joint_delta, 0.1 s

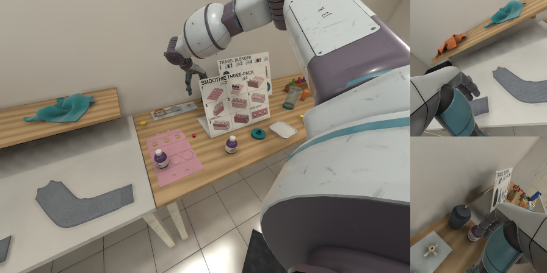R joints -26 129 29 81 84 -80 122, 764 -637 164, 0 1 -100, -15 -99 -1, 71, tips 21 12 153, 30 104 155, 5 103 154. L joints 80 67 -46 137 52 -87 60, 599 254 196, 0 0 -100, -100 0 0, 84, tips 21 -6 154, 30 -110 154, 6 -110 154. Torso joints 399. Base. Head -49 45. Camera 202 -62 573, 47 -54 -70, -76 -65 0

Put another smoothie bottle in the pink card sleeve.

R486486491453511496497501t500500500i500500500m500499500 L500500500500500500500501t500500500i500500500m500500500
